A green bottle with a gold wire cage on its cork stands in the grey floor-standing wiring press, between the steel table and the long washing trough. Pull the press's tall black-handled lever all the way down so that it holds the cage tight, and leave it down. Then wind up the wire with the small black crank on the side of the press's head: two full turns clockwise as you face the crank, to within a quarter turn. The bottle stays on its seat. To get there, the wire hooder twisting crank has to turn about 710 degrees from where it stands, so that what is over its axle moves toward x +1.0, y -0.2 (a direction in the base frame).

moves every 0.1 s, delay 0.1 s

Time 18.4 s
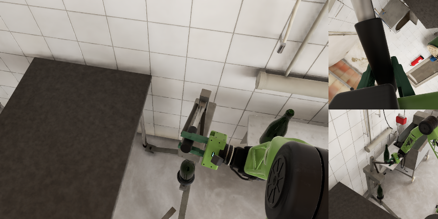C558 R509699342405499533483586453034e555595273

R500505500
hold
hold
R500508498503500498500
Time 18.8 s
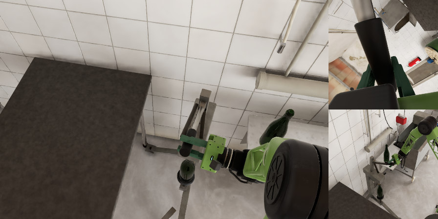C558 R509701341405499532484588456034e555597274

R499513496505500498500
R500510497504500498500
hold
R501502501
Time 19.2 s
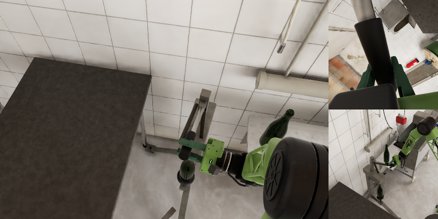C558 R508704340405499532486590460034e555598276

hold
R501502501501500499500
R500507499503500499500
R500512497505500498500
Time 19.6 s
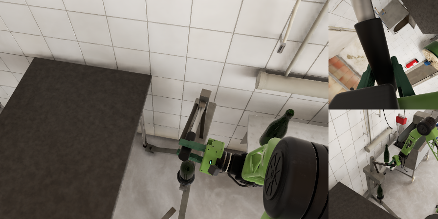C558 R508705339405500532486591460034e556598276

R500510498504500498500
hold
hold
hold
R500508499503500499500
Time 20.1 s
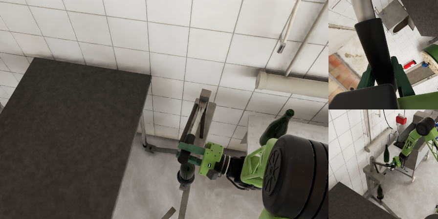C558 R508708338405500532488593464034e556600278

R499514497506500498500
R500511498
hold
R501501502
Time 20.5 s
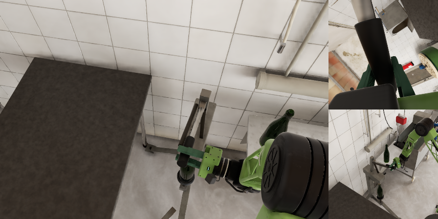C558 R508711337405499532489595469034e557602280

hold
R501502502501500499500
R500508500503500499500
R500513498505500498500
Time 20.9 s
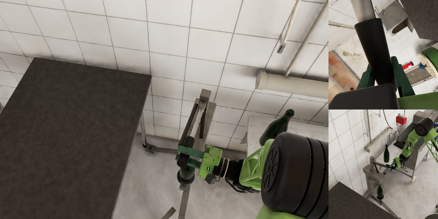C558 R508712337405500532489595469033e557603280

R500510499504500498500
hold
hold
R500509500503500499500
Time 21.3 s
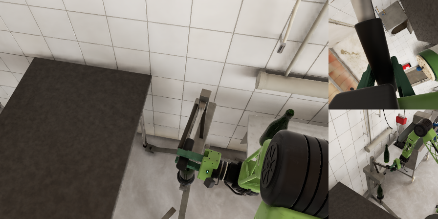C558 R507715336405499532491596474034e557605282

R500514499505500498500
R500511500504500498500
hold
hold
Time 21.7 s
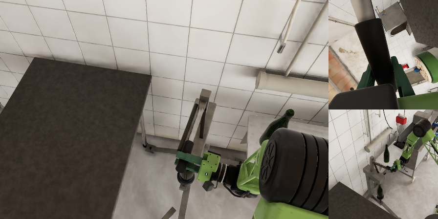C558 R507718335405499532492597478034e558607284

hold
R500508501503500499500
R500514500506500498500
R500512500
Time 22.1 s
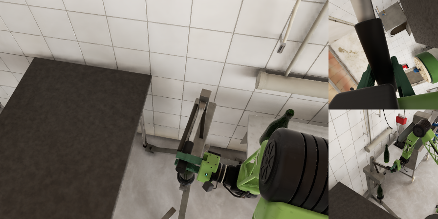C558 R507720335405499532493598480033e558608285

hold
R500503502501500499500
hold
R500505502
R500510501504500498500
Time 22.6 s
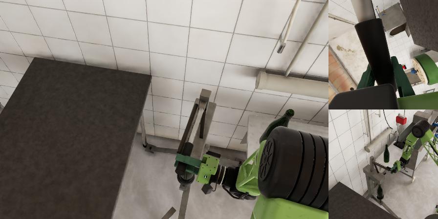C558 R507722334405499532494598483034e558610287

R500516500506500497500
R500518500
hold
hold
